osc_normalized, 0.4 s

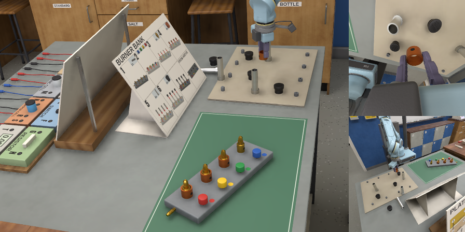R 490 -225 143, 0 0 -100, 54 -84 0, 30. Base. Camera 261 1320 860, 31 -80 -52, -95 -30 -11

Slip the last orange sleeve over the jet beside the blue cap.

[0.023, 0.549, -0.005, 0.000, 0.003, -0.341, 0.44, 0.000, 0.000, 0.000]
